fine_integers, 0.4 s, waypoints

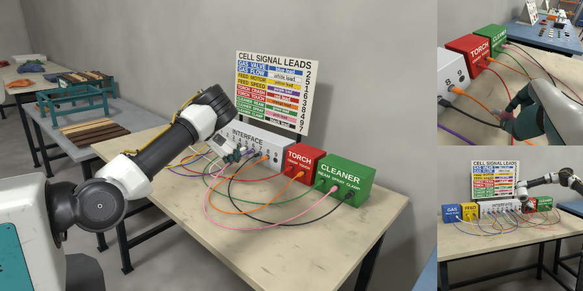R 367 -667 92, 18 -47 -87, -94 -35 0, 3, tips 17 34 124, 16 59 125, 6 45 63, -10 43 56, -22 41 51. Base. Camera -461 -185 587, 81 -41 -42, -44 -90 1
36657,-66673,9160,22872,-15809,6120,295,1671,3411,12441,1567,5891,12542,611,4521,6265,-1040,4256,5605,-2174,4136,5110,0,0,0

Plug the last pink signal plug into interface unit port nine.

36781,-66904,9019,22900,-15813,6051,0,1757,4603,12053,1807,4761,12156,605,4528,6265,-1061,4289,5579,-2121,4091,5083,2103,-6270,-653
